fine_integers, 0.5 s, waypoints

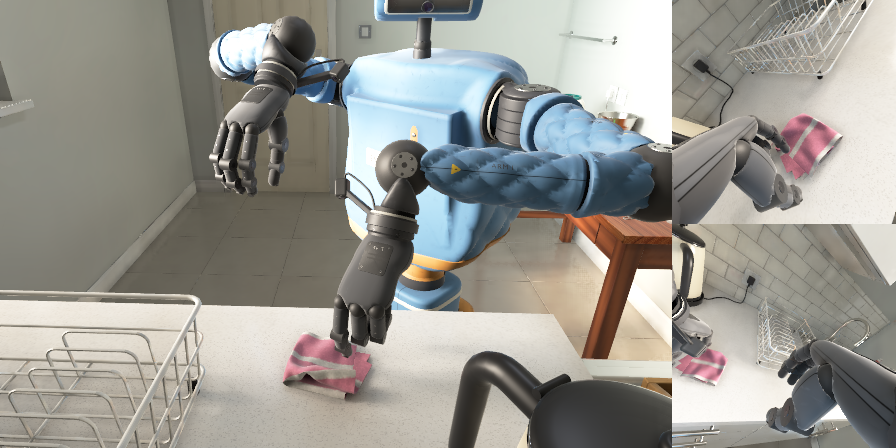R 554 100 1120, 10 6 -99, 95 30 12, 45, tips 17 16 124, 26 77 125, 6 78 125, -15 78 121. L 540 302 957, -15 -5 -99, -93 -34 16, 31, tips 17 -14 124, 26 -79 125, 6 -44 75, -13 -40 67. Camera 889 635 1346, -60 -67 -43, -74 67 -1
55392,10037,112006,18205,24979,1715,4462,1699,1623,12355,2629,7715,12488,560,7755,12464,-1534,7774,12118,54049,30227,95732,24633,-17270,-1351,3103,1682,-1383,12389,2646,-7902,12503,560,-4370,7484,-1312,-4040,6655

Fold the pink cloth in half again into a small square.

55392,10017,112005,18205,24980,1717,4567,1689,1632,12355,2603,7788,12486,560,7753,12433,-1488,7793,12119,54854,31057,94673,24958,-16780,-1437,3132,1692,-1360,12389,2629,-7926,12505,560,-4377,7516,-1314,-4045,6704
